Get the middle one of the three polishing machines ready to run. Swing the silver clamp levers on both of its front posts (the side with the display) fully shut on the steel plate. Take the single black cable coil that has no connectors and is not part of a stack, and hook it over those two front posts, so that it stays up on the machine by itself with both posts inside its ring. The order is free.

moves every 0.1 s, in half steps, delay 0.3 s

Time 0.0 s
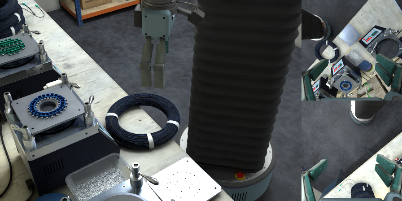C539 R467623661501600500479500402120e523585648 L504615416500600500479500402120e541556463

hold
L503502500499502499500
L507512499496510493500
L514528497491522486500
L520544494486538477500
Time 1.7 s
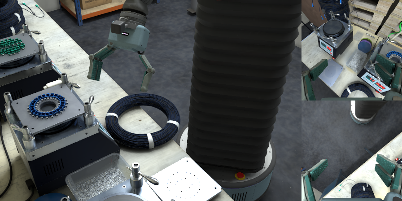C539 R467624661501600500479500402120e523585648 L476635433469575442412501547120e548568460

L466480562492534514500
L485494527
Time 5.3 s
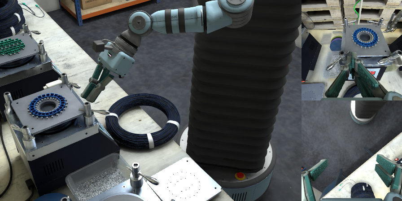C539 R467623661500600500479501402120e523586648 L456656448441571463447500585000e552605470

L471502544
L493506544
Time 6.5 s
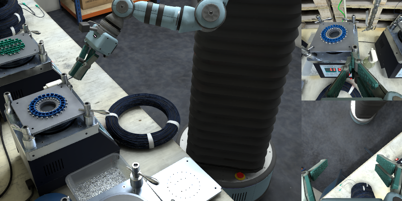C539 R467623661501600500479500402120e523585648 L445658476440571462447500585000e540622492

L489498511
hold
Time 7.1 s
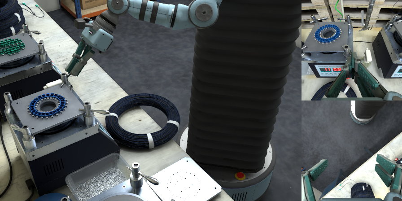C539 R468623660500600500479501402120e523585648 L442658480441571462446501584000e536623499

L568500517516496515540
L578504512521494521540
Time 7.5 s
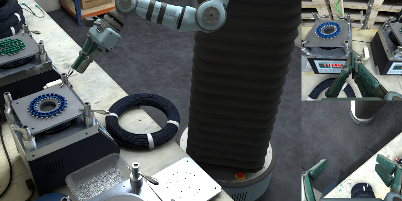C539 R467624662501600500479500402120e523585649 L448657484437569464446494584002e542625496

L566514504528492525537
L562514508527494524500
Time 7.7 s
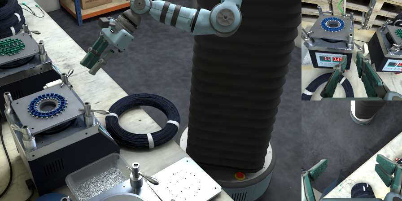C539 R467624661501600500479500402120e523585649 L457658485432566468445482581036e552625489

L561512512527494524500
L561510512526492525500
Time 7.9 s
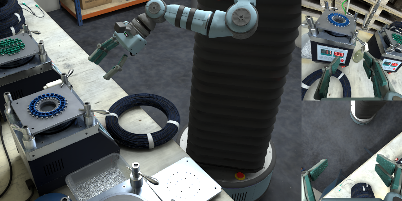C539 R467623661501600500479500402120e523585648 L464659485427562473445469577073e561622483

L562512511527492527500
L564514510527492527500
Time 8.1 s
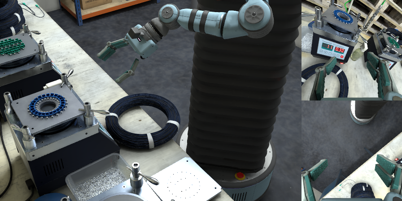C539 R467623661501600500479500402120e523585648 L471660486422558477446456572083e569618478

L567512510528492525500
L567510510527492527500
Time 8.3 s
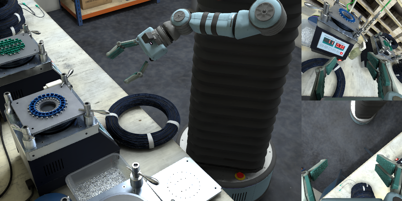C539 R467624661501600500479500402120e523585648 L477661487417552479449444565083e576616475

R500500500 L565510508527494527500
L565510508526494525500
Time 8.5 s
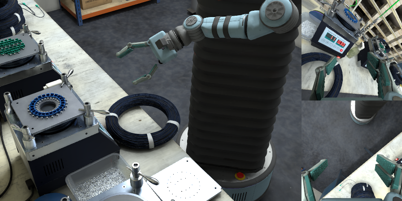C539 R467623661501600500479500402120e523585648 L484663488413545482453433558083e583614476

L565510508527492527500
L565512508527492527500
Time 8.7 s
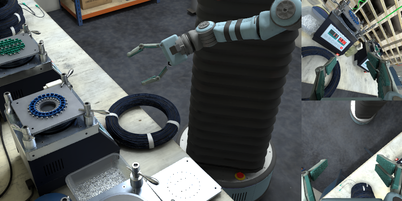C539 R467623661501600500479500402120e523585648 L491663489409538483459423549083e591613477

L567512510527492527500
L569512510527492527500
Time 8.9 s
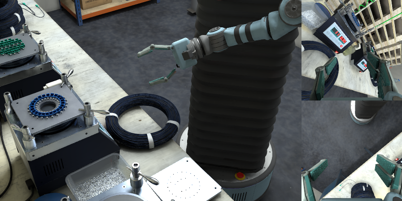C539 R467623661501600500479500402120e523585648 L498664489406531484465415540083e597613480

L567512510527492527500
L565514508527494527500
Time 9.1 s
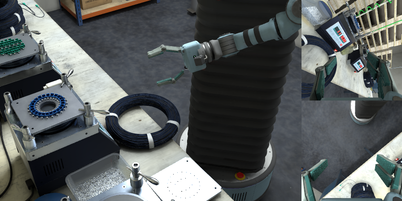C539 R467623661501600500479500402120e523585648 L505666490404523484473409530083e603614484

L565512508527494527500
L562510508527494524500
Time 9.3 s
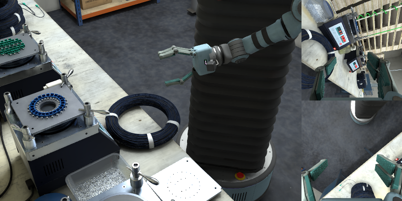C539 R467623661501600500479500402120e523585648 L513667491403515483481404520083e608615490

L540506505517496514500
hold
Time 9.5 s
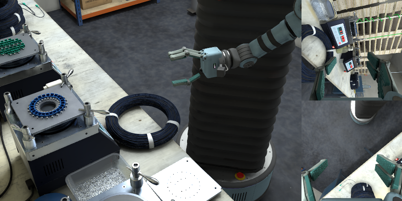C539 R467623661501600500479500402120e523585648 L520668492402507481491401510083e612617496

L501500499
hold
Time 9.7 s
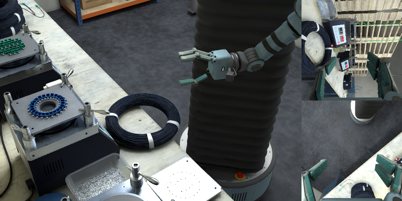C539 R467623661501600500479500402120e523585648 L526669493402501479499400501083e614618501

hold
hold
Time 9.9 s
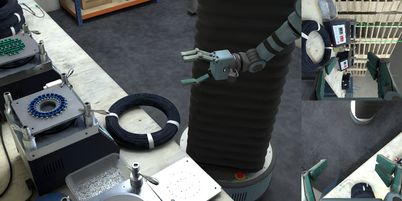C539 R467623661501600500479500402120e523585648 L526669493402500479499400500083e614618502

R501504501 L500504500
R500514500e500516500 L500514500e499516501
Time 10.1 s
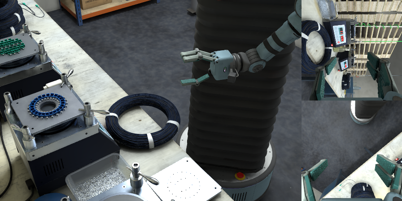C539 R467623661501600500479500402120e523585648 L526669493402501479499400500084e614618501

R500530500e500532500 L500530500e500532500
R500546500e500546500 L500546500e499546501
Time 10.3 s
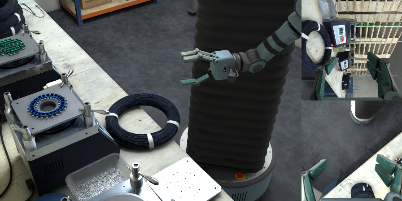C539 R467624661501600500479500402120e523585648 L527669493402501479499400500084e614618501

R500552500e500550500 L500554500e496552504
R500550500e500548500 L501550499e497550503
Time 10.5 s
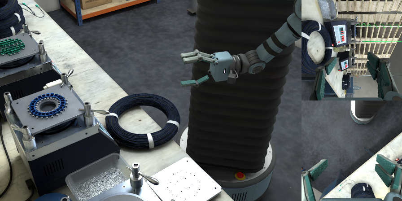C539 R467626661500600500479500402120e523586648 L526672493402500479499400501083e614619502

R500542500e500544500 L500542500e500544500
R500538500e500540500 L500540500500500500500e501540499
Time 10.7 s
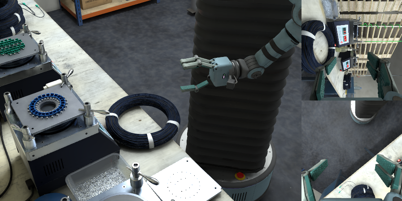C539 R467631661501600500479500402120e523591648 L526677493402500479499400501083e613624502

R500540500e500542500 L500540500e500542500
R500538500e500540500 L500538500e503540497
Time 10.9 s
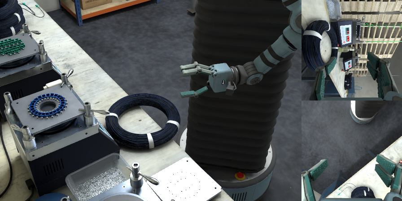C539 R467637661501600500479500402120e523597648 L526683493402500479500400500083e613630502

R500528500e497536500 L500528500e507532493
R500512500
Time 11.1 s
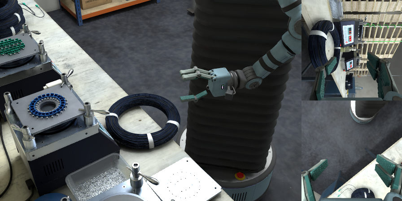C539 R467641661501600500479500402120e523601648 L526687493402500479500400500083e613634502

hold
hold
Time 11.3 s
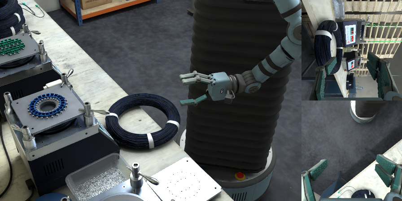C539 R467645661501600500479500402120e523605648 L526691493402500479499400500083e613639502

hold
hold
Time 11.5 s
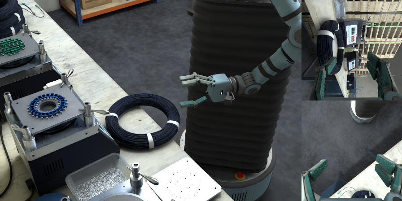C539 R467646661501600500479500402120e523608648 L526692493402501479499400500083e614641501

L507534501
L513566501
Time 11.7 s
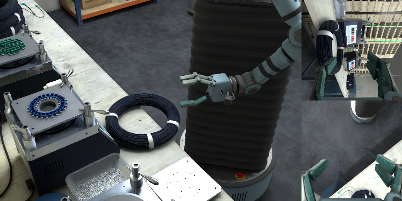C539 R467646661501600500479500402120e523608648 L527692493402500479500400500083e614641501

L510576501
L500574500
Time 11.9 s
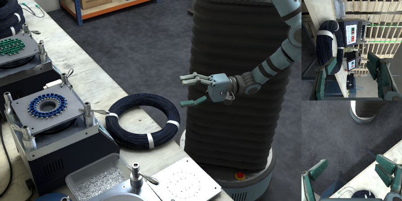C539 R467646661501600500479500402120e523608648 L527692493402500479500400501083e614641501

L483562497
L467548493
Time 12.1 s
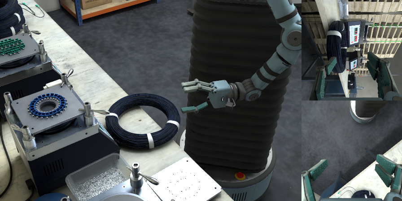C539 R467646661501600500479500402120e523608648 L528701493402499479501400501083e611645505

L458528492
L453512490
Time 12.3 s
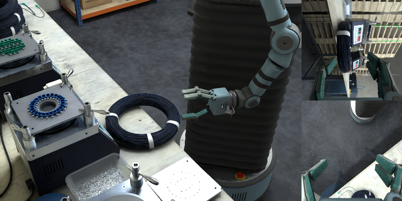C539 R467646661501600500479500402120e523608648 L528708493402499480501400501083e604650508

L458504489
L463500489
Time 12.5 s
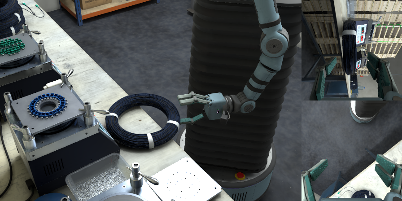C539 R467646661501600500479500402120e523608648 L524712492402499480501400501083e597654510

L479500493
hold
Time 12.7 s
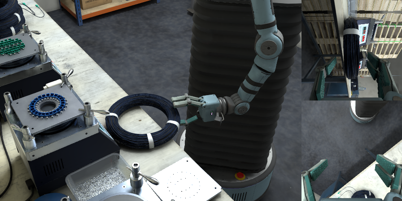C539 R467646661501600500479500402120e523608648 L519713491402499479501400501083e593656510

hold
L500500500500500500460
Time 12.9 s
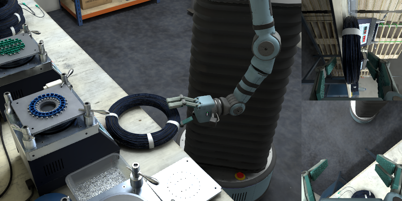C539 R467646661501600500479500402120e523608648 L515713490402500479500400501083e591656509

L500500500500500500460
L500500500500500500460
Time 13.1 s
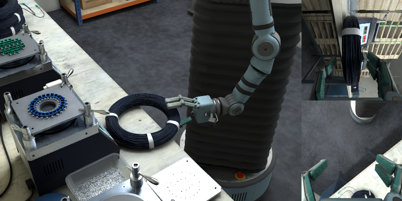C539 R467646661501600500479500402120e523608648 L515713490402500479500400500084e591656509

L500500500500500500460
L500500500500500500460
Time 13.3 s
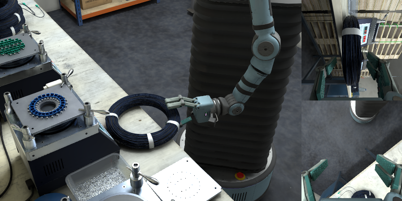C539 R467646661501600500479500402120e523608648 L515713490402500479500400500078e591656509

L500500500500500500490
L500500500500500500490
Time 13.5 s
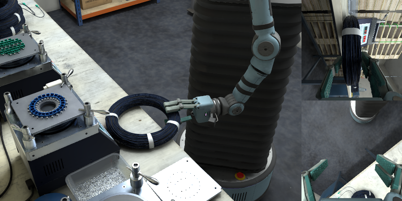C539 R467646661501600500479500402120e523608648 L515713490402500479500400500043e591656509

L500500500500500500490
hold
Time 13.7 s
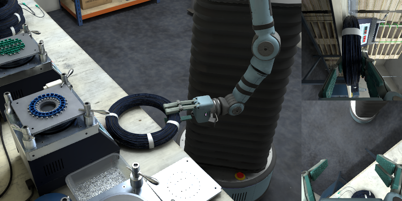C539 R467646661501600500479500402120e523608648 L515713490402500479500400500039e591656509

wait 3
L500478500500500503500
L500456500499500504500
L500434500499500510500
L500418500496500516500
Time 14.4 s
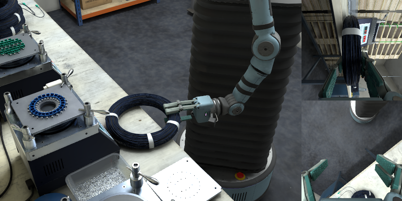C539 R467646661501600500479500402120e523608648 L515713490402501479499400500039e591656509

L496402501494498517500
L489396500496496516500
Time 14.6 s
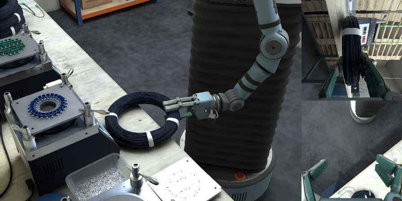C539 R467646661501600500479500402120e523608648 L514708490402503478497400500039e596654506

L482396499496492516500
L476392496496488516500
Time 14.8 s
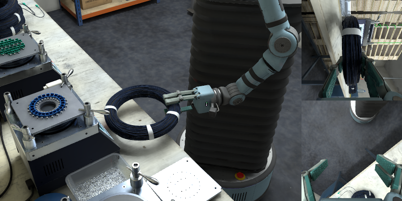C539 R467646661501600500479500402120e523608648 L514700490403501477499400500039e602650503

L475392497496488516500
L475390497494490517500
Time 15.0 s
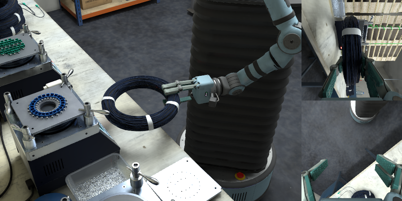C539 R467646661501600500479500402120e523608648 L513690490403500475500400500039e607645500

L477392497494488514500
L477394494494488514500
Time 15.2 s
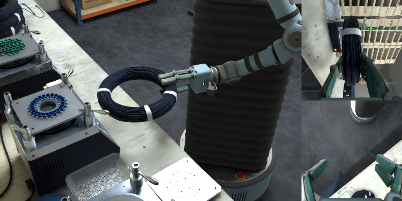C539 R467646661501600500479500402120e523608648 L510679490405500469500400500039e609642497

L463396489494486514500
L446408480496486513500
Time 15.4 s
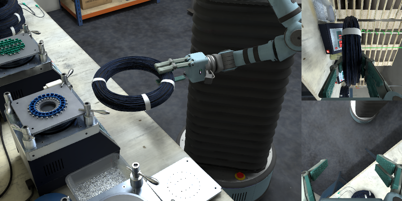C539 R467646661501600500479500402120e523608648 L508668489407499464501400501039e610639493

L431430473496488510500
L423452466496490510500
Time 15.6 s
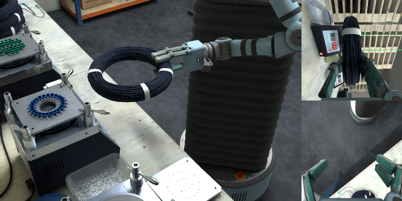C539 R467646661501600500479500402120e523608648 L505658489409498459501400501039e608637490

L422472462496490507500
L426484461497492506500
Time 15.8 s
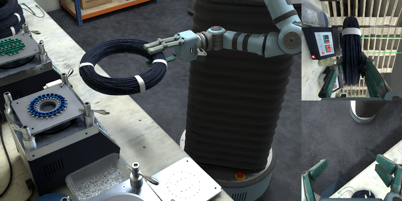C539 R467646661501600500479500402120e523608648 L499650486411499454501400501039e602638485

L432490464497492506500
L439490468496492504500
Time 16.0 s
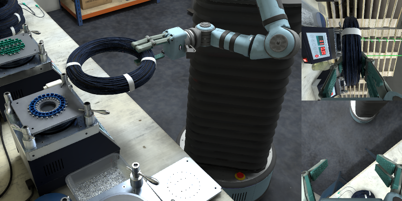C539 R467646661501600500479500402120e523608648 L490647482414499450500400501039e592639480

L442490471497492503500
L445492473499494504500
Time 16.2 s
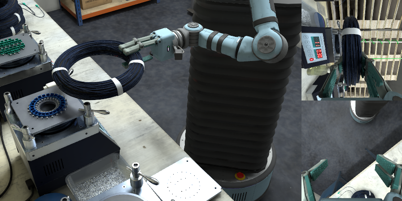C539 R467646661501600500479500402120e523608648 L482647478415500447500400500039e583639478

L446492472499494504500
L455492475496494504500
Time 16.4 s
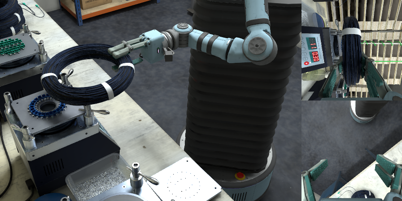C539 R467646661501600500479500402120e523608648 L475647474417502444498400500039e576641478

L474490486
L496492499
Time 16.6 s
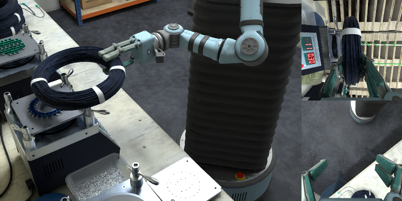C539 R467646661501600500479500402120e523608648 L468647471419503442497400498039e571642479

L503490503
hold
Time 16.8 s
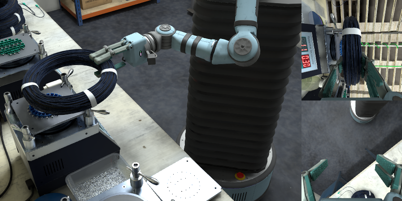C539 R467646661501600500479501402120e523608648 L464647468420504440496400498039e566643480

hold
hold
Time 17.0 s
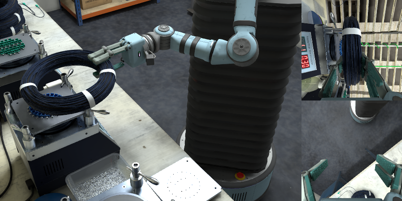C539 R467646661501600500479500402120e523608648 L463647468420504440497400498039e565643481

L501492501
L503490503
